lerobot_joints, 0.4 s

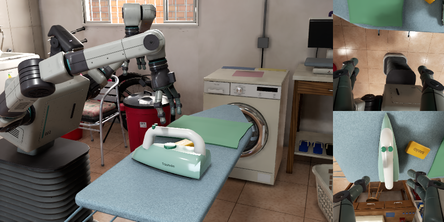R joints 146 20 -114 48 -64 92 115, 772 -162 1067, 22 0 -98, 1 100 0, 82, tips 0 -50 146, 12 49 147, -12 49 147. L joints 165 41 -103 94 -48 109 -35, 466 153 1145, 0 0 -100, 0 -100 0, 126, tips 0 75 145, 12 -74 147, -12 -74 147. Torso joints 87. Camera 1205 -1122 1399, -40 87 -29, 91 41 -2
{"right_j1.pos": 146.2, "right_j2.pos": 19.9, "right_j3.pos": -114.3, "right_j4.pos": 48.1, "right_j5.pos": -64.1, "right_j6.pos": 92.3, "right_j7.pos": 115.0, "right_grip.pos": 65, "right_thumb_x.pos": 0.0, "right_thumb_y.pos": -50.0, "right_thumb_z.pos": 146.0, "right_index_x.pos": 11.5, "right_index_y.pos": 49.2, "right_index_z.pos": 147.0, "right_middle_x.pos": -11.5, "right_middle_y.pos": 49.2, "right_middle_z.pos": 147.0, "left_j1.pos": 164.6, "left_j2.pos": 41.2, "left_j3.pos": -103.4, "left_j4.pos": 94.0, "left_j5.pos": -48.3, "left_j6.pos": 109.5, "left_j7.pos": -34.7, "left_grip.pos": 100, "left_thumb_x.pos": 0.0, "left_thumb_y.pos": 75.1, "left_thumb_z.pos": 145.4, "left_index_x.pos": 11.5, "left_index_y.pos": -74.1, "left_index_z.pos": 146.5, "left_middle_x.pos": -11.5, "left_middle_y.pos": -74.1, "left_middle_z.pos": 146.5, "t1.pos": 87.1}

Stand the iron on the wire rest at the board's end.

{"right_j1.pos": 144.6, "right_j2.pos": 21.9, "right_j3.pos": -114.5, "right_j4.pos": 52.2, "right_j5.pos": -65.2, "right_j6.pos": 89.4, "right_j7.pos": 116.8, "right_grip.pos": 51, "right_thumb_x.pos": 0.0, "right_thumb_y.pos": -38.3, "right_thumb_z.pos": 146.0, "right_index_x.pos": 11.5, "right_index_y.pos": 39.6, "right_index_z.pos": 147.0, "right_middle_x.pos": -11.5, "right_middle_y.pos": 39.6, "right_middle_z.pos": 147.0, "left_j1.pos": 164.6, "left_j2.pos": 41.2, "left_j3.pos": -103.4, "left_j4.pos": 93.9, "left_j5.pos": -48.3, "left_j6.pos": 109.5, "left_j7.pos": -34.7, "left_grip.pos": 100, "left_thumb_x.pos": 0.0, "left_thumb_y.pos": 75.1, "left_thumb_z.pos": 145.4, "left_index_x.pos": 11.5, "left_index_y.pos": -74.1, "left_index_z.pos": 146.5, "left_middle_x.pos": -11.5, "left_middle_y.pos": -74.1, "left_middle_z.pos": 146.5, "t1.pos": 87.0}
